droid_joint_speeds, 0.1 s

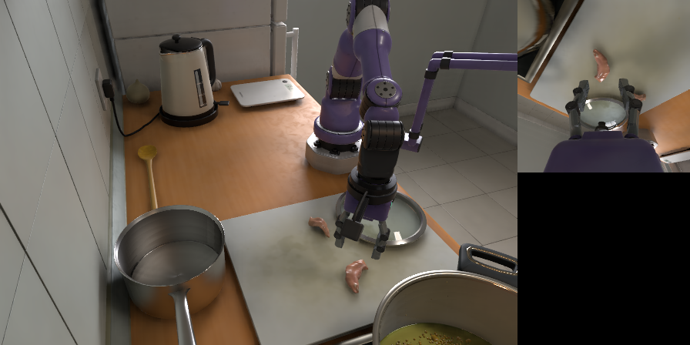R joints -23 34 84 0 62 20, 350 149 83, 0 0 -100, 5 -100 0, 48. Camera 800 205 543, -71 -38 -59, -47 88 -1

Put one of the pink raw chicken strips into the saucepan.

[0.00, 0.00, 0.00, 0.00, 0.00, 0.00, 0.42]
